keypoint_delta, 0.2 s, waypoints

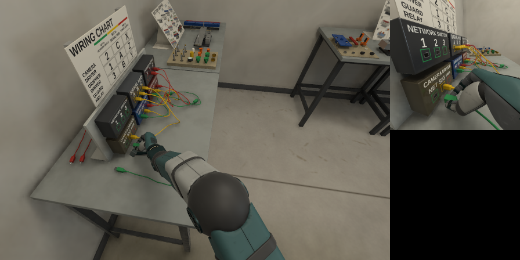R -252 646 480, -73 66 20, 15 -13 98, 3, tips 16 34 124, 16 59 126, 7 45 63. Base. Head 53 49. Camera 697, 0 75 66, 100 0 0

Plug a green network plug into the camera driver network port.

R494501501500498505499499496t502516495i503483494m500500499 B501500500
